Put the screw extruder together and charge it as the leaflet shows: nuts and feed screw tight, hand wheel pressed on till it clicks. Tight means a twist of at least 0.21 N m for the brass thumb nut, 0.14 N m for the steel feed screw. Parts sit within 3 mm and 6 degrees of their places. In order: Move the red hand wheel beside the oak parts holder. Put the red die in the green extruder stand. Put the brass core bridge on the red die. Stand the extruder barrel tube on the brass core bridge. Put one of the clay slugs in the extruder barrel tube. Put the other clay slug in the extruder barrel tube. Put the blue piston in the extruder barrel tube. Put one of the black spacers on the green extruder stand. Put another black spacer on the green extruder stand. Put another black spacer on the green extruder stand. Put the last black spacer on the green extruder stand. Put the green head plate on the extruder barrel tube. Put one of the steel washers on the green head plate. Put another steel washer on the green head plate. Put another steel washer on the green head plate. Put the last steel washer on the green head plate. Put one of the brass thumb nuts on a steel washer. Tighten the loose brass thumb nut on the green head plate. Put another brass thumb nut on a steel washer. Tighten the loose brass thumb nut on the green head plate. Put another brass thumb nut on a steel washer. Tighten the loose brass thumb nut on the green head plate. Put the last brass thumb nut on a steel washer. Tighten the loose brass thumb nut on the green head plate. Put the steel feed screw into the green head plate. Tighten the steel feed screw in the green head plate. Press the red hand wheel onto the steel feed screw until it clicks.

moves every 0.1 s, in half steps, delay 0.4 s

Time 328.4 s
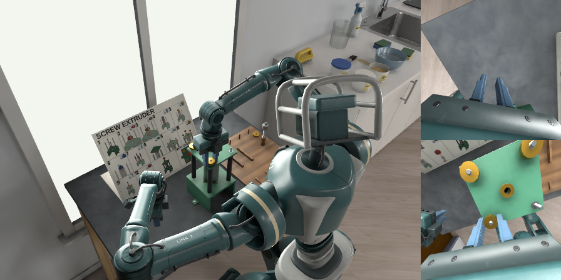C543 R505711448501600500590499543027e567644488 L459752416500600500488500599022e460685341

hold
R500498500500530500500
R500498500500556500500e507480483
R500498500500542500500
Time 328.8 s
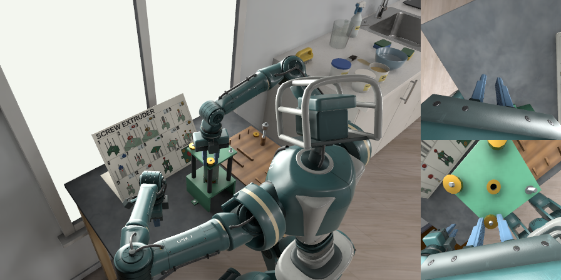C543 R505711448501600500598499520027e568642487 L459752416500600500488500599022e460685341

R500498500502516500500
hold
hold
R500498500500518502500
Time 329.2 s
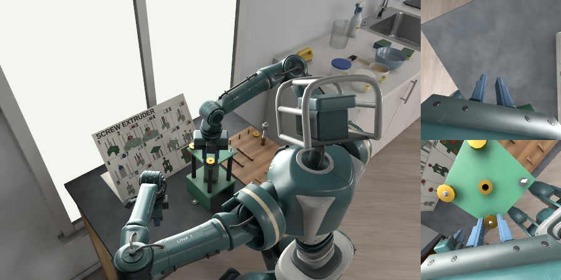C543 R505711448501600500600499494027e568639484 L459752416500600500488500599022e460685341

R500498500500530502500
R500498500500524500500
hold
hold
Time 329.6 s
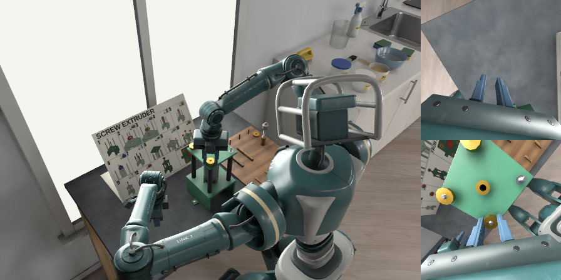C543 R505711448501600500599499489027e568639484 L459752416500600500488500599022e460685341

R500500500500502500515
R500500500500502500511
hold
hold
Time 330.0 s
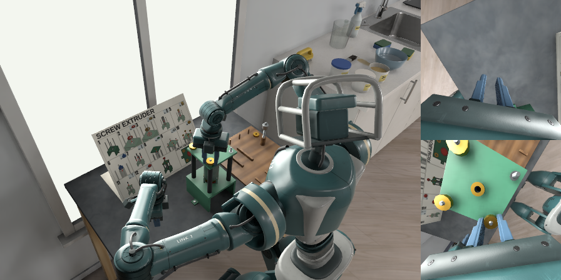C543 R505711448501600500598499479027e569638483 L459752416500600500488500599022e460685341

R500496500
R502472500
R504446503500500500504
R511430518e528478502
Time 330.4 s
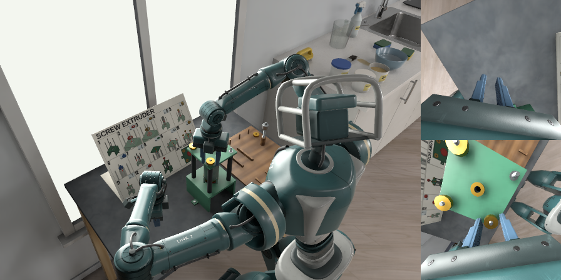C543 R505711448501600500598499478038e569638483 L459752416500600500488500599022e460685341

R520430538500498500500e539476512
R534458564
R547494586500496500500
R554516596500494500500
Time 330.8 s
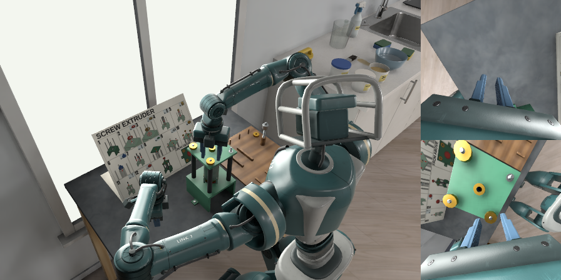C543 R506701449501600500598499478042e572635483 L459752416500600500488500599022e460685341

R554524596500494500500e563512561
R552526593500494498500e563514552
R552526593500494498500e563520550
R552528593500494498500e563526548
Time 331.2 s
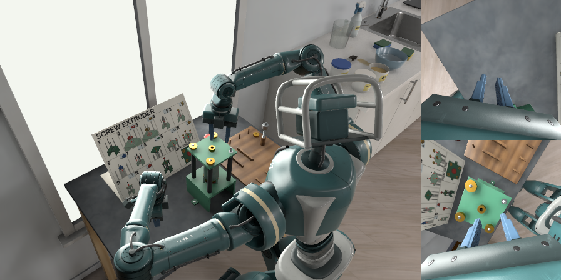C543 R515697466500600500598500481042e585635495 L459752416500600500488500599022e460685341

R552528593502494500500e564528545
R552528593502492500500e562530540
R552528593500492500500e561532536
R552528595500494498500e558534529
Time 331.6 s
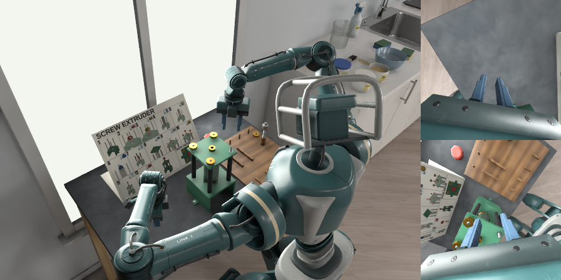C543 R527703487500600499599499486042e599639506 L459752416500600500488500599022e460685341

R552528593502494498500e555534525
R552528593502492500500e553534523
R552528593500492500500e549536520
R550532591500494498500e544536515
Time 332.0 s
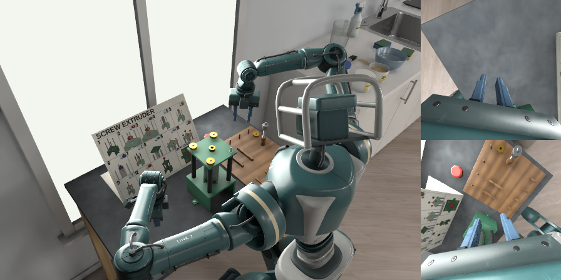C543 R538709507500600499600500491042e613646514 L459752416500600500488500599022e460685341

R550540591500494498500e538536514
R547550584502494500500e532536513
R544562578502494500500e530548517
R535578562500494500500e521558520
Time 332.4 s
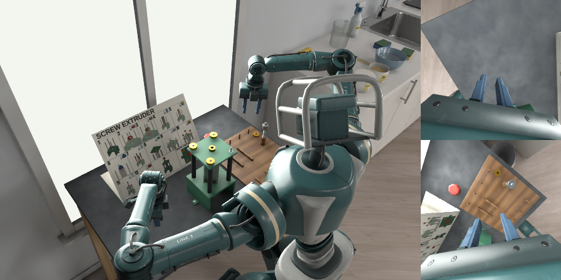C543 R550716528500600500600500497042e624654519 L459752416500600500488500599022e460685341

R525592546500494500500e512552516
R516602529e500542512
R508604515502498500500e496548514
R503602507e496554514
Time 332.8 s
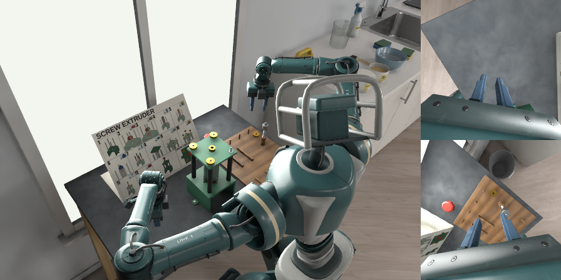C543 R559729544500600499600500502042e630665522 L459752416500600500488500599022e460685341

R502594502500498500500
R500576500
R498552500
R500528500
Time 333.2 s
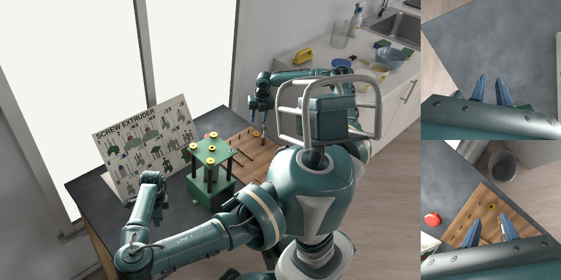C543 R561752549500600500600500504042e630675525 L459752416500600500488500599022e460685341

hold
hold
hold
R500510500
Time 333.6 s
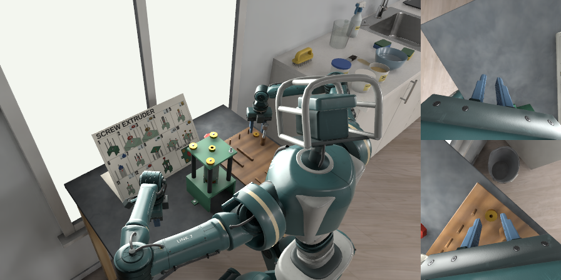C543 R561764549500600500600500505042e627681526 L459752416500600500488500599022e460685341

R500522500
R500524500
R500520502
R500512500
R500504500
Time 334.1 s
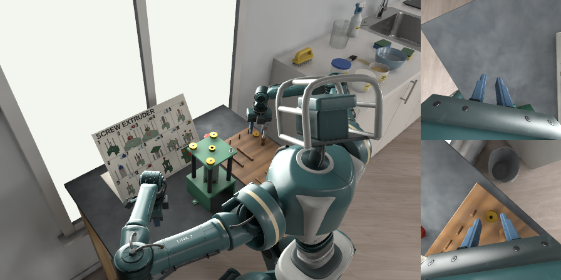C543 R562766549500600500600500505042e627682527 L459752416500600500488500599022e460685341

hold
R500500500502500500460
R500500500500500500460
R500500500500500500463
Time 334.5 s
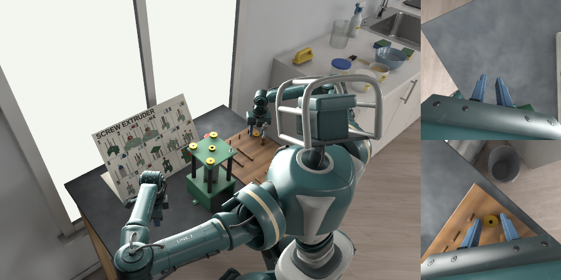C543 R562769549500600500600500505042e626683527 L459752416500600500488500599022e460685341

hold
R500496500
R500476500
R500452500e511476496
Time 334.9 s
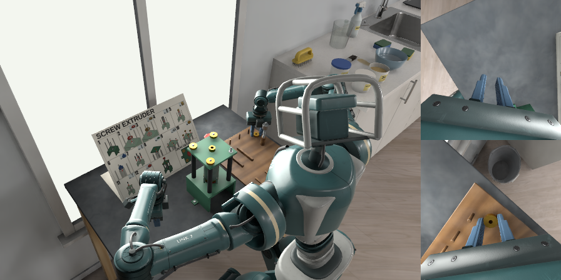C543 R562769549500600500600500505029e626683527 L459752416500600500488500599022e460685341

R500430500e513468494
R500420500e515466492
R500428500
R500446498
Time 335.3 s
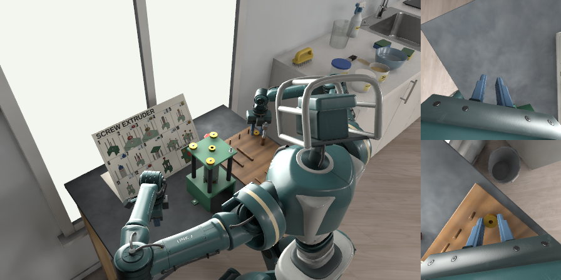C543 R562764549500600500600500505029e628681526 L459752416500600500488500599022e460685341

R500472500
R500492500
R500500500
hold
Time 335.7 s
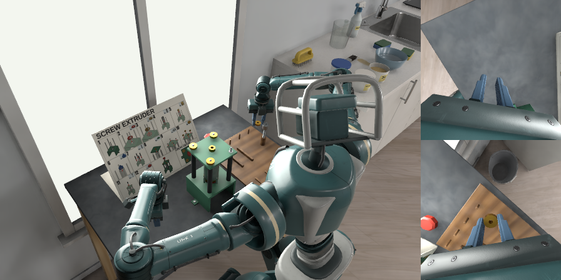C543 R562749549500600500600500505029e630675525 L459752416500600500488500599022e460685341

hold
hold
R500502500
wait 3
R500474500
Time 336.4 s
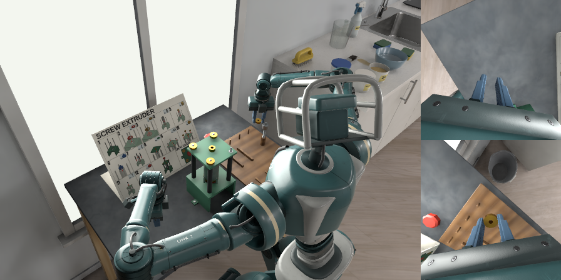C543 R562748549500600500600500505029e630675525 L459752416500600500488500599022e460685341

R499446496500496500500
R489428478500472500500
R480426458500446500500e501470492
R474438445500430500500e491472494
R473454439500424498500e486478496
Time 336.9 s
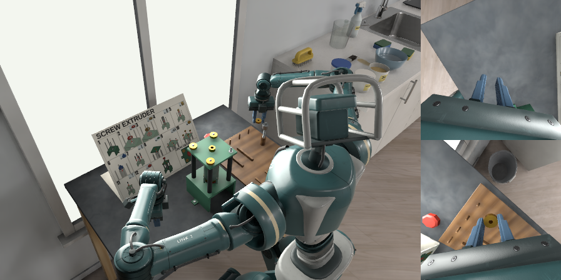C543 R562745549500600500600500505029e631673524 L459752416500600500488500599022e460685341

R473466439500424498500e484484498
R473470443498424500500e484488499
R474474445498424500500e484488499
R476478446500424500500
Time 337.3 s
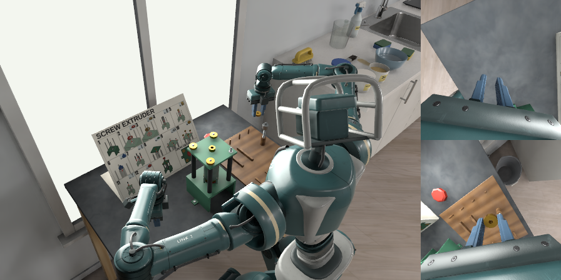C543 R557730539500600501589500546029e630668523 L459752416500600500488500599022e460685341

R478480450500426500500
R478480450500426500500
R477480452500424500500
R479480452500424498500e474488498
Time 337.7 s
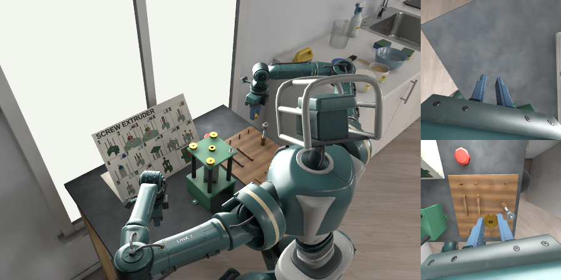C543 R552724527500600500549500587029e626665523 L459752416500600500488500599022e460685341

R479482452500424498500e472488498
R477480452500424500500e472490498
R479480454498424500500e472492498
R481480454500424500500e470494497
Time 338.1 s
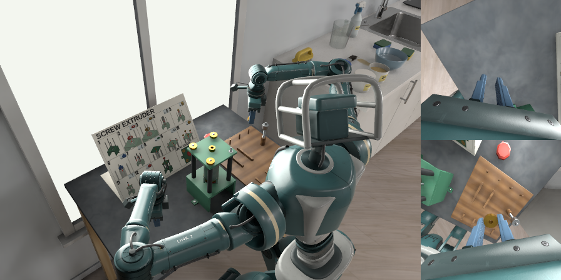C543 R547720516499600500494500600029e621664523 L459752416500600500488500599022e460685341

R479482452500424500500e468494497
R479482452500424500500e464492494
R479480452500424500500
R477480452500424500500
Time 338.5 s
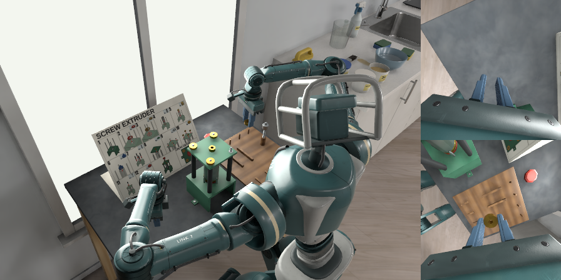C543 R542715506500600500440500580029e615662522 L459752416500600500488500599022e460685341

R478480450500424500500
R476478448500424500500
R476476446500424500500e454490485
R475476443500424500500e452488482
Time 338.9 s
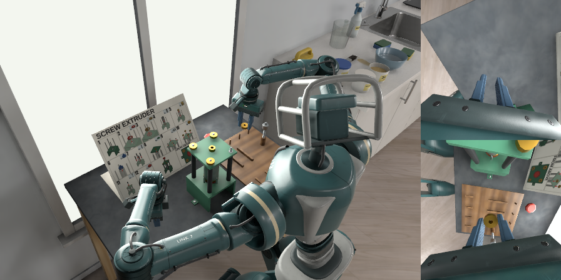C543 R538711495500600500406500534029e607661521 L459752416500600500488500599022e460685341

R473476439500426500500e449490480
R472478435500426500500e443492477
R469478430500426500500e438494472
R469482430500434500500e436496468
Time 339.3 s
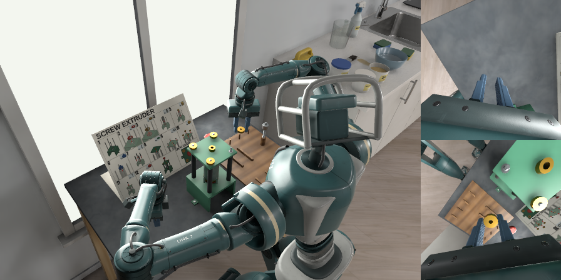C543 R533707485500600499401500484029e599660520 L459752416500600500488500599022e460685341

R478502448500454500500e453502476
R489522470500476500500
R496520489
R498508498500498500500
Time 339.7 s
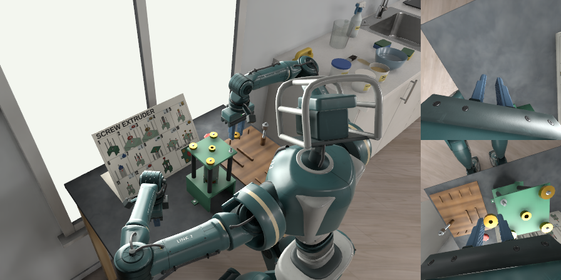C543 R526701469501600500430500429029e583658513 L459752416500600500488500599022e460685341

hold
hold
R500502500
R500506500
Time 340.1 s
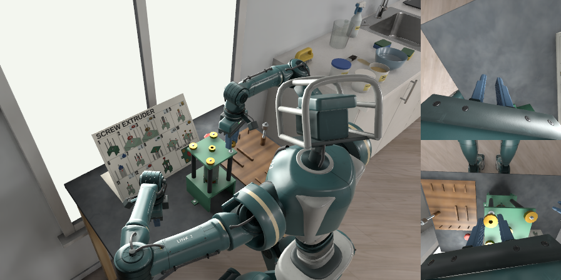C543 R524704463501600500442500418029e580659511 L459752416500600500488500599022e460685341

R500510500
R502512500
R502510500
R500508500
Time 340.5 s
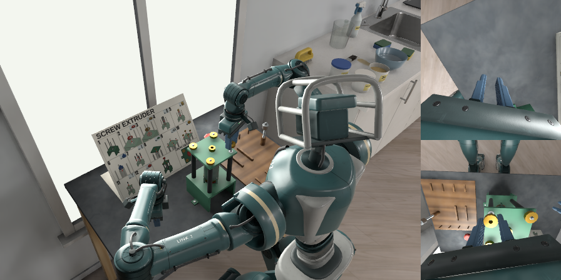C543 R523705463501600500442500418029e580660511 L459752416500600500488500599022e460685341

hold
hold
hold
R500504500
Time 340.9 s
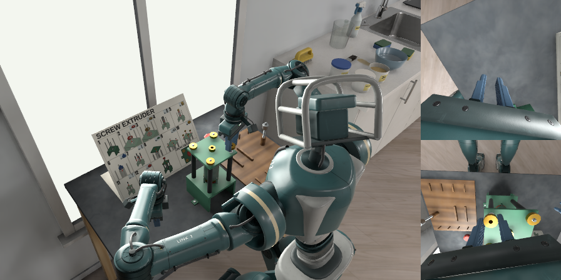C543 R524707463501600500442500418029e580661512 L459752416500600500488500599022e460685341

R500510500
R500512500
R500510500500506500500
R500506500500542500500
R502504500500582500500e509478495
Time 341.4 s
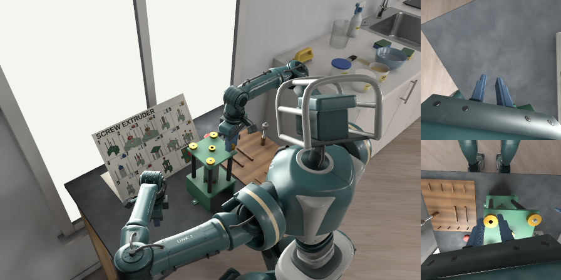C543 R524708463501600500442500418029e579661512 L459752416500600500488500599022e460685341

R502504500500600500500
R502504500500604500500e511472492
R502504500500604500500
R500504500500604500500e510470487
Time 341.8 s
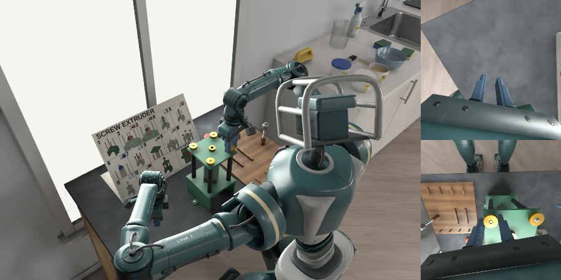C543 R523709463501600500426500432029e580660512 L459752416500600500488500599022e460685341

R500504500500604500500
R500504500500604500500e510468485
R500504500500604500500
R500504500500604500500e511468481
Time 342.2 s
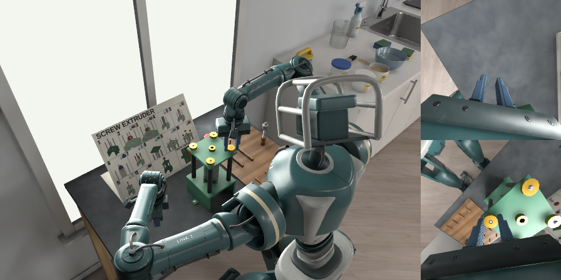C543 R524709463501600500400501503029e582653510 L459752416500600500488500599022e460685341

R500504500500604500500
R500504500500604500500e510466477
R500504500500604500500
R500504500500604500500e508466473
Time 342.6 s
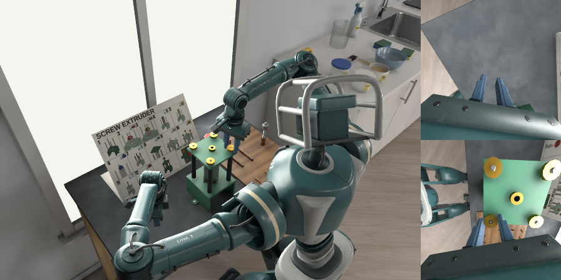C543 R524709463501600500431501572029e585647506 L459752416500600500488500599022e460685341

R500504502500604500500
R500504502502604500500e507466469
R500504502502604500500
R500504502500604500500e508464461
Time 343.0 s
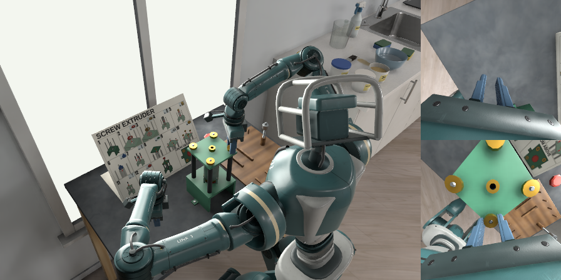C543 R524709463501600499501501600029e587639501 L459752416500600500488500599022e460685341

R500504502500604500500
R500504502502602500500e504480474
R500504502500604500500e502492490
R500504502500604500500e500500500
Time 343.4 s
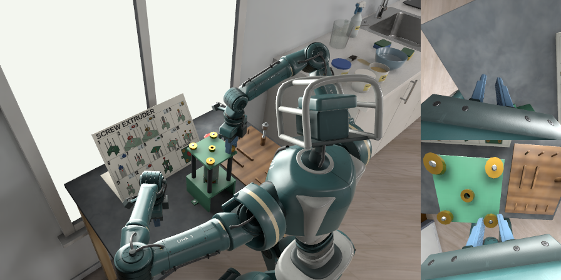C543 R524709463500600500571500571029e588632494 L459752416500600500488500599022e460685341

R500504502500604500500e501496494
R502504502500596500500
R502504502502562500500
hold
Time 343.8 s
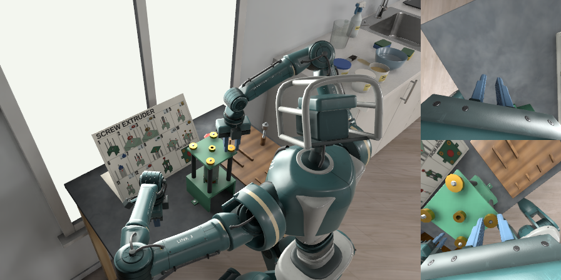C543 R524709463500600499600500501029e589630491 L459752416500600500488500599022e460685341

R502504502500504500500
hold
R502504502500500500514
R502504502502500498509
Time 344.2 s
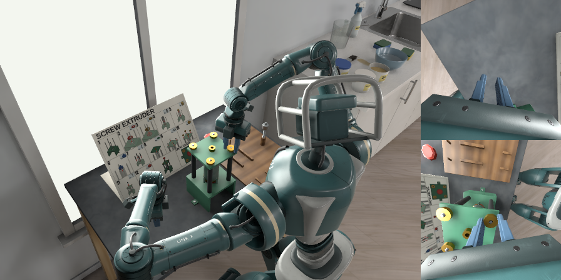C543 R523709463500600500586500448029e589628487 L459752416500600500488500599022e460685341

hold
R498498500500500500500
R500498500500494500500
R500500500500456500500
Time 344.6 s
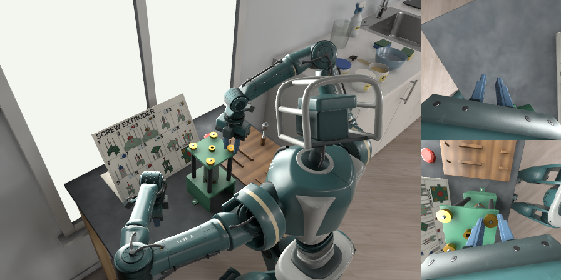C543 R524710463500600499585499448037e589628487 L459752416500600500488500599022e460685341

R500500500500418500500
R500500500500400500500e493532541
R500502500500396500500
R500500500500396498500e492532535
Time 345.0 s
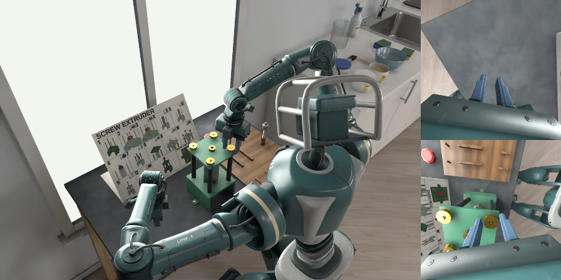C543 R524710463501600500588499453038e589629489 L459752416500600500488500599022e460685341

R500500500500396498500
R500500500500396500500e491532529
R500502500500398500500
R500500500500398500500
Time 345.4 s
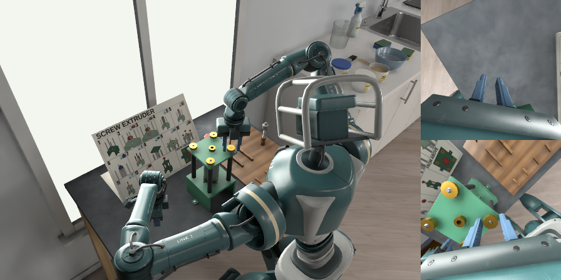C543 R524710463500600500597500526038e587636498 L459752416500600500488500599022e460685341

R500500500500396498500e491532521
R500500500500396498500
R498500498500396500500
R500500500500396500500e491530517
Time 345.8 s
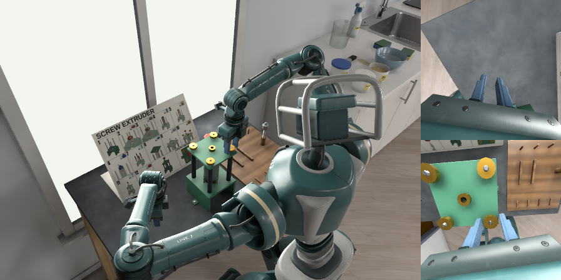C543 R524710463500600500558500581038e586642503 L459752416500600500488500599022e460684341

R500502500500396500500
R500502500500396500500
R500500500500396500500e490528511
R500500500502398500500
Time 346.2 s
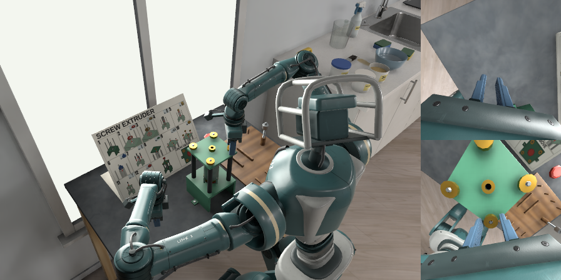C543 R524710463500600500474501597038e583651509 L459752416500600500488500599022e460685341

R500500500502398500500
R500502498500396498500e491524507
R500500500500396498500
R500498500500396500500
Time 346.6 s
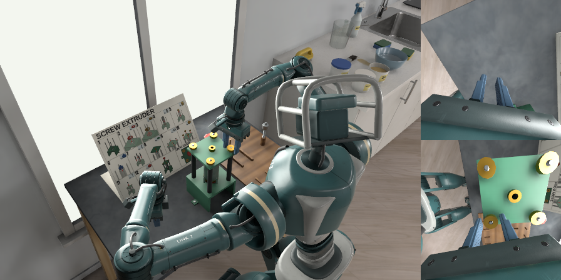C543 R524710463500600499413501550038e581657511 L459752416500600500488500599022e460685341

R500500500500396500500e491528507
R500502500500396500500
R500502500500396500500e491520503
R500500498500396500500
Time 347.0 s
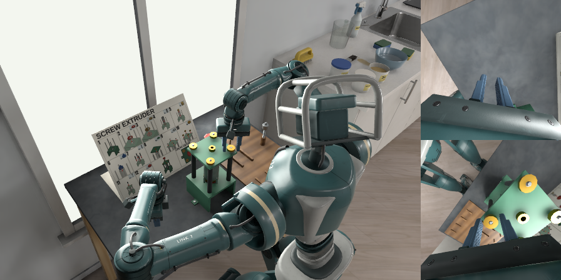C543 R524710463501600500401501484038e580662512 L459752416500600500488500599022e460685341

R500500500500404500500
R500500500500440500500
hold
hold
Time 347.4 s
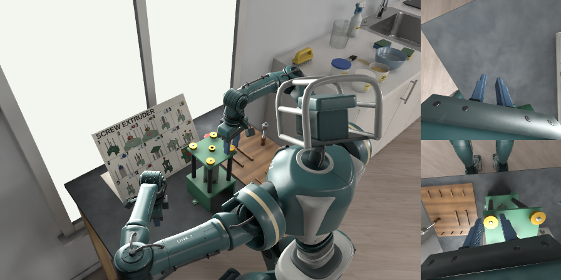C543 R524710463501600500450500413038e577669514 L459752416500600500488500599022e460684341

R500500500500500500462
hold
hold
hold
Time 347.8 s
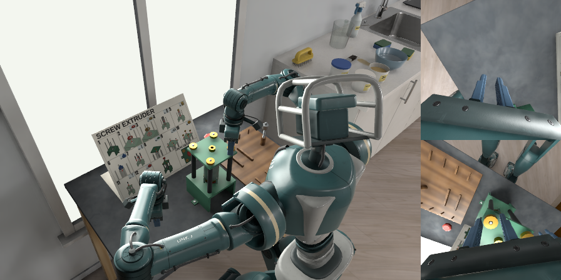C543 R524710463501600500484500401038e576671514 L459752416500600500488500599022e460684341

R500500500500508500500
R500500500500544500500
R500500500500582500500e509476497
R500500500500600500500
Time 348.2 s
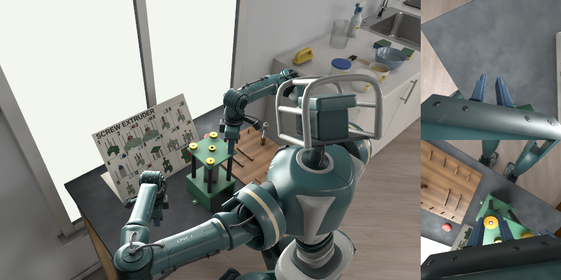C543 R524710463501600500484500401028e576671514 L459752416500600500488500599022e460684341

R500500500500604500500
R500500500500604500500e509474495
R500500500500604500500
R500500500500604500500
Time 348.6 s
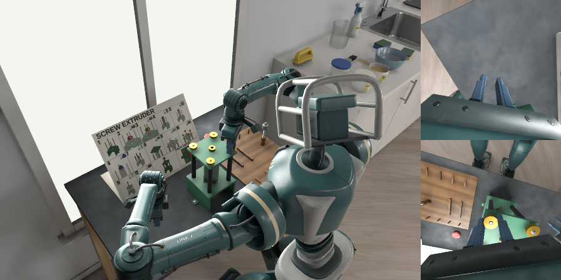C543 R524710463501600500454500411027e577668514 L459752416500600500488500599022e460684341

R500500500500604500500e509470491
R500500500502604500500
R500500500500604500500
R500500500500604500500e512470490
